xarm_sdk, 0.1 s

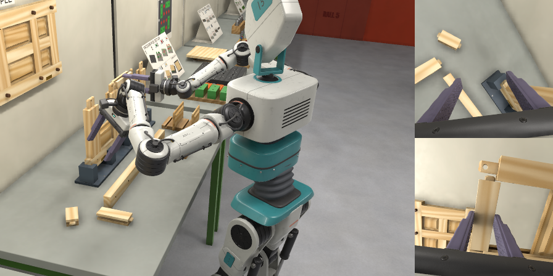R 674 161 312, 87 48 0, 0 -1 -100, 39. L 401 487 215, 39 28 -87, 91 2 42, 92. Base. Camera -750 1237 939, 59 -67 -45, -73 -68 6
right.set_servo_cartesian([674.2, 160.6, 311.8, -90.2, -0.2, -61.0])
right.set_gripper_position(259)
left.set_servo_cartesian([401.3, 486.9, 215.3, 154.5, -14.2, 98.1])
left.set_gripper_position(608)
base.move(0.0, 0.0, 0.0)

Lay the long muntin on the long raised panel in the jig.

right.set_servo_cartesian([673.9, 159.5, 304.9, -90.0, 0.1, -61.0])
right.set_gripper_position(2)
left.set_servo_cartesian([401.3, 486.9, 215.3, 154.5, -14.3, 98.1])
